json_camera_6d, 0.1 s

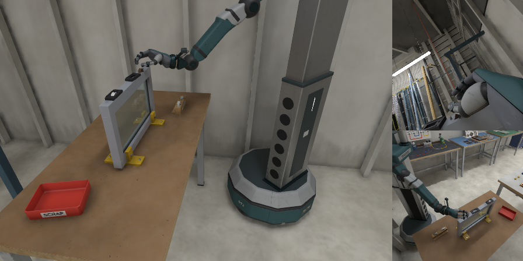R -234 -290 1066, -61 51 -60, -76 -60 26, 17, tips 15 31 124, 21 62 126, 4 63 125. Base. Camera 1343, -2 -85 -53
{"arm": {"position": [-0.234, -0.290, 1.066], "rotation": [0.228, -0.614, -0.756, -0.755, -0.601, 0.261], "gripper": 0.017, "thumb": [0.015, 0.031, 0.124], "index": [0.021, 0.062, 0.126], "middle": [0.004, 0.063, 0.125]}, "base": [0.000, 0.000, 0.000]}

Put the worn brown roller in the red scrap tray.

{"arm": {"position": [-0.235, -0.287, 1.068], "rotation": [0.228, -0.614, -0.756, -0.756, -0.601, 0.259], "gripper": 0.017, "thumb": [0.015, 0.030, 0.124], "index": [0.021, 0.062, 0.126], "middle": [0.004, 0.062, 0.125]}, "base": [0.000, 0.000, 0.000]}
